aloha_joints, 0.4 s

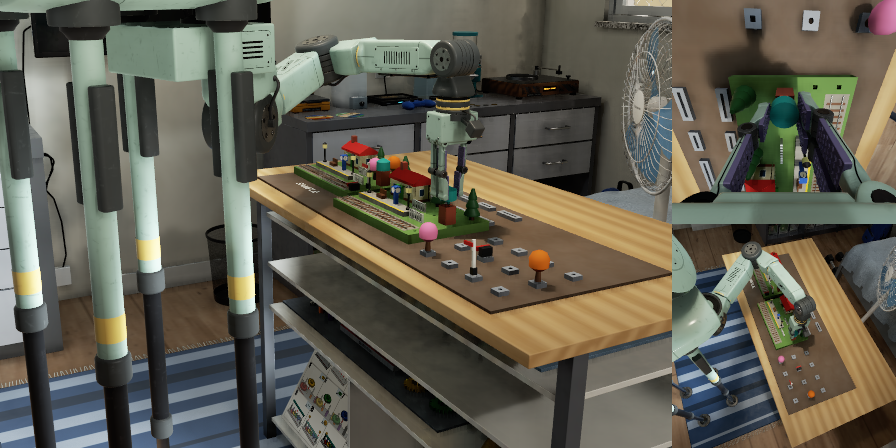R joints -27 102 79 122 74 93 11, 548 -229 97, 0 0 -100, -95 30 0, 30. Torso joints 619. Base. Camera -673 -1133 478, 68 67 -29, 70 -71 0
[-0.480, 1.772, 1.382, 2.133, 1.298, 1.623, 0.197, 0.25, 0.619, 0.000, 0.000, 0.000]

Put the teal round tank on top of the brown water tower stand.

[-0.482, 1.766, 1.392, 2.145, 1.309, 1.614, 0.190, 0.18, 0.619, 0.000, 0.000, 0.000]
